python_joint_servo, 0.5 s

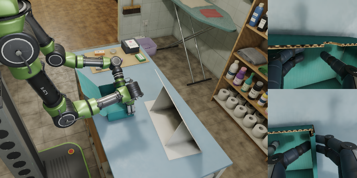R joints -5 7 86 37 -85 98, 515 -121 54, 4 -4 -100, -8 -100 4, 4, tips 0 -9 139, 12 12 141, -12 11 142. L joints -11 14 65 61 -79 83, 522 -6 27, -1 -34 -94, -8 -94 34, 32, tips 0 25 145, 12 -24 147, -12 -24 147. Torso joints 745. Base. Camera 142 -865 1025, 34 64 -69, 91 -42 6
right.servo_j([-0.089, 0.116, 1.505, 0.649, -1.480, 1.709])
right.gripper.move(0.004)
right.move_thumb(0.000, -0.009, 0.139)
right.move_index(0.012, 0.012, 0.141)
right.move_middle(-0.012, 0.011, 0.142)
left.servo_j([-0.188, 0.250, 1.133, 1.063, -1.371, 1.450])
left.gripper.move(0.032)
left.move_thumb(0.000, 0.025, 0.145)
left.move_index(0.012, -0.024, 0.147)
left.move_middle(-0.012, -0.024, 0.147)
torso.move(0.745)
base.move(0.000, 0.000, 0.000)

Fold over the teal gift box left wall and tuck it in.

right.servo_j([-0.090, 0.163, 1.387, 0.633, -1.462, 1.697])
right.gripper.move(0.000)
right.move_thumb(0.000, -0.010, 0.140)
right.move_index(0.012, 0.012, 0.144)
right.move_middle(-0.012, 0.013, 0.143)
left.servo_j([-0.185, 0.251, 1.100, 1.072, -1.362, 1.422])
left.gripper.move(0.050)
left.move_index(0.012, -0.036, 0.149)
left.move_middle(-0.012, -0.046, 0.150)
torso.move(0.743)
